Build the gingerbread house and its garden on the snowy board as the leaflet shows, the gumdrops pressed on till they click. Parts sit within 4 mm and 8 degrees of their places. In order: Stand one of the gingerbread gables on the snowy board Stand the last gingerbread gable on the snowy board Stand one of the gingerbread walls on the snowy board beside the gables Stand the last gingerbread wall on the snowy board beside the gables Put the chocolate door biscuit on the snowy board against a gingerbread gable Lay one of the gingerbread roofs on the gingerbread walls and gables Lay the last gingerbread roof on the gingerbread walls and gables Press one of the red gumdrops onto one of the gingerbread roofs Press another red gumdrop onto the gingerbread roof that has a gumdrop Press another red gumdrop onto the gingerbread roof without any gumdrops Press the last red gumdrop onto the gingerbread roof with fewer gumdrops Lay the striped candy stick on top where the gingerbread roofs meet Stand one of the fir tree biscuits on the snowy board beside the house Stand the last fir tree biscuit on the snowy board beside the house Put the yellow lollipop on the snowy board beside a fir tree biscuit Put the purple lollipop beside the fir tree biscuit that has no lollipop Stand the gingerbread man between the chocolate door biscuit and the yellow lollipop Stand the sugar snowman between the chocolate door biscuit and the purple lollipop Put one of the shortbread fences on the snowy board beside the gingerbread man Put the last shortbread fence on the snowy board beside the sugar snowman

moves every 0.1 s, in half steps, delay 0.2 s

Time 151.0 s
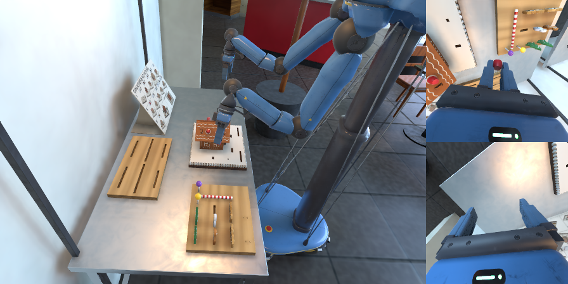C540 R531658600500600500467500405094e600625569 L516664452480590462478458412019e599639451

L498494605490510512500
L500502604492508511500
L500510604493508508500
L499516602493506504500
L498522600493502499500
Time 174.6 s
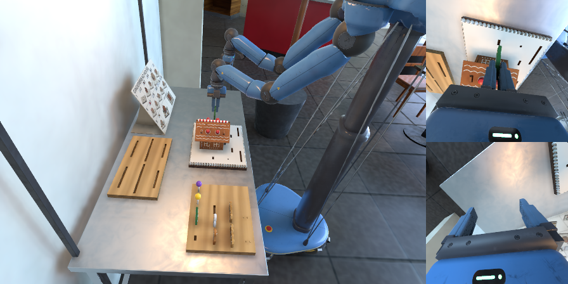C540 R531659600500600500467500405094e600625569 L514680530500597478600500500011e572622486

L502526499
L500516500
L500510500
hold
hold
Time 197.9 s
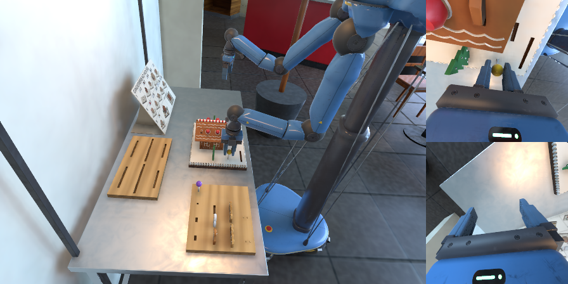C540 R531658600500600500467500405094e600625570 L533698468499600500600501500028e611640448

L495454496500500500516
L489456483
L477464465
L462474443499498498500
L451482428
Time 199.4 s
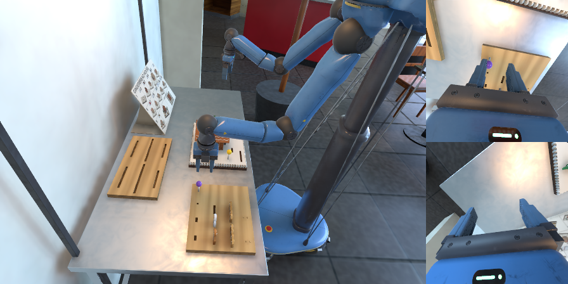C540 R531658600500600500467500405094e600625570 L503684424501600500600499500044e580635441

L497524495
L500514500
hold
L500502500
hold
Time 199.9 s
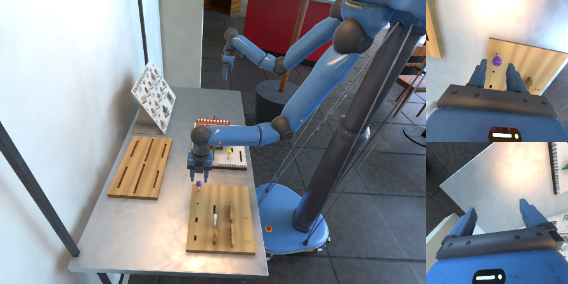C540 R531658600500600500467500405094e600625569 L499691419500600501600500499044e576633438

L500500500
hold
hold
L500508500498498501500
L500520500497498499500
L500530500
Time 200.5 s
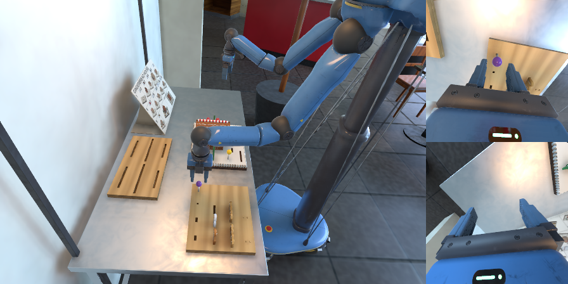C540 R531658600500600500467500405094e600625569 L499691419500600501600500499044e577633439

L500536500
L502532499
L502520499
L500508500
hold
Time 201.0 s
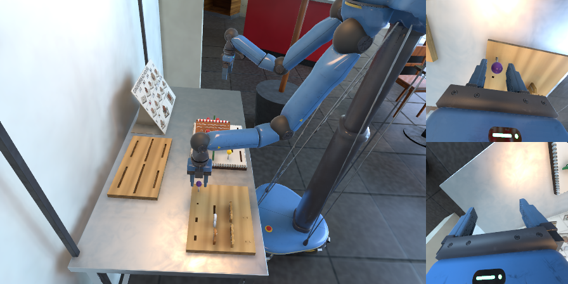C540 R531658600500600500467500405094e600625570 L499699419500600500600500500044e576633439

hold
L500500500500500500460
L500500500500500500460
L500500500500500500460
L502500499500500500465
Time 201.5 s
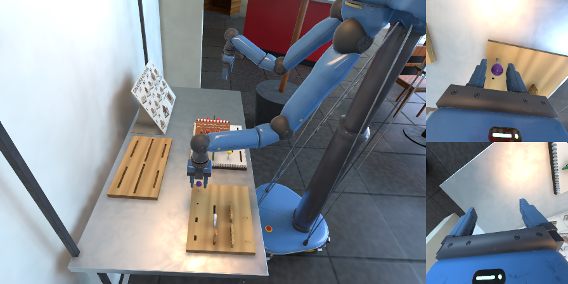C540 R531658600500600500467500405094e600625569 L499701419500600500600500500042e576633439

hold
hold
L500498500
L500490500
L500482500
L501472502
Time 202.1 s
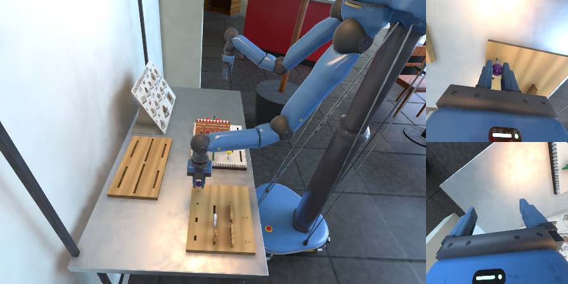C540 R531658600500600500467500405094e600625570 L499701419500600500600500500023e576633439

L502464504
L504454516501500502500
L506444533
L510440554502500504500
L515440571503498505500
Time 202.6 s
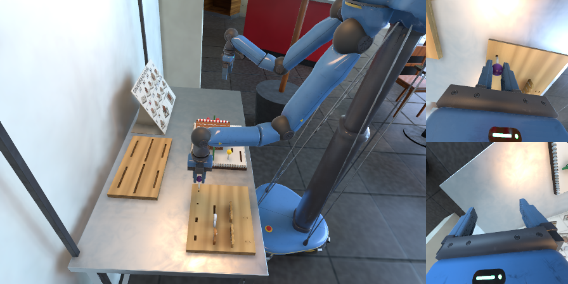C540 R531658600500600500467500405094e600625569 L499692420499600500600501500023e577633439

L518442583501498506500
L518446587499500507500
L518450590498502510500
L518452590497502511500
L518454590494500514500
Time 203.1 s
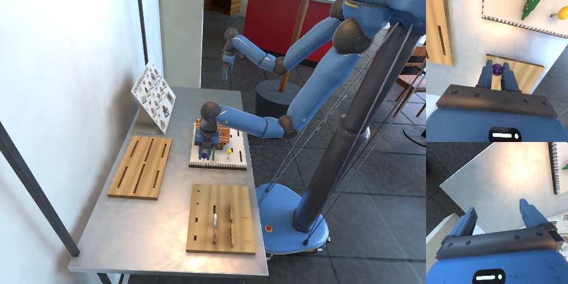C540 R531658600500600500467500405094e600625569 L503676440494600500600506501023e585636446

L516456591495500516500
L517458593498500517500
L517460593499500516500
L520464595501502515500
L523470596505502513500
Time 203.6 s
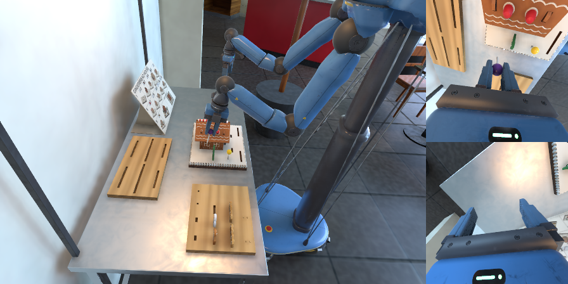C540 R531658600500600500467500405094e600625569 L508663465479598495598521500023e592638452

L527478599509502509500
L529486600511502503500
L532498601511502499500
L532510601510502493500
L534526595507502487500
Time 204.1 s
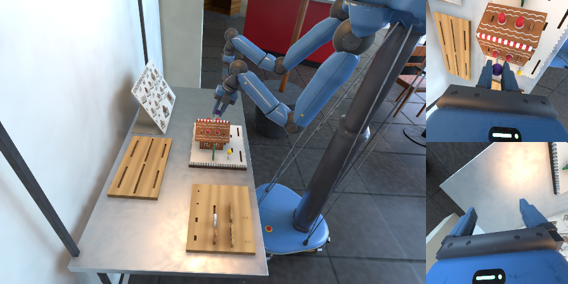C540 R531658600500600500467500405094e600625569 L516655493469595500595531500023e594638457

L535538592504504482500
L535552585502502478500
L535564576499500476500
L532576562496500475500
L529582551495498478500
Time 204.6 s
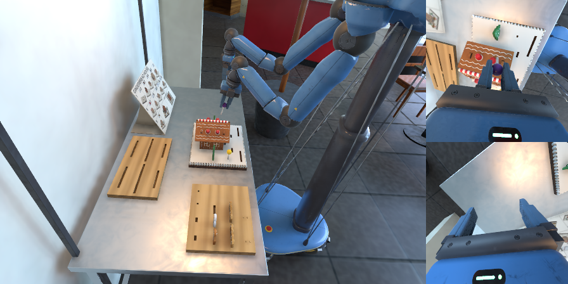C540 R531658600500600500467500405094e600625569 L525664519482598505598518499023e591636466

L522580534496498484500
L515572519497500490500
L506558508499500494500
L503540501
L501526497
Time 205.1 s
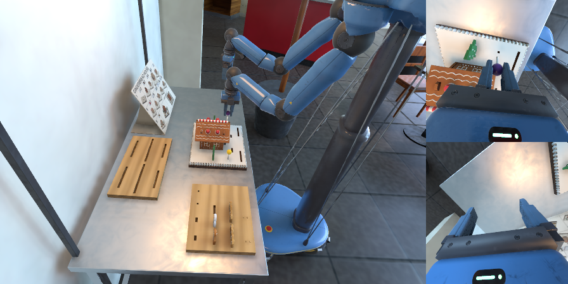C540 R531659600500600500467500405094e600625569 L533685531499600500600501500023e588633473

L499518498
L500510500
hold
hold
hold
